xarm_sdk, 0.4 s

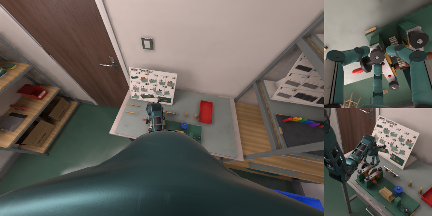R 469 96 125, 0 0 -100, -88 -48 0, 37, tips 0 -27 152, 23 13 152, -23 13 152. Base. Camera 96 4 912, 50 3 -87, 7 -100 0
arm.set_servo_cartesian([469.1, 96.0, 124.6, 179.8, 0.1, -61.3])
arm.set_gripper_position(213)
arm.move_thumb(0.0, -26.6, 152.0)
arm.move_index(23.3, 13.4, 152.2)
arm.move_middle(-23.4, 13.5, 152.4)
base.move(0.0, 0.0, 0.0)

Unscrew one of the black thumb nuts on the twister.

arm.set_servo_cartesian([469.5, 97.1, 125.0, 180.1, -0.1, -67.2])
arm.set_gripper_position(206)
arm.move_thumb(0.0, -25.2, 152.0)
arm.move_index(22.0, 12.5, 152.3)
arm.move_middle(-21.3, 12.4, 152.5)
base.move(-0.2, 0.0, 0.0)
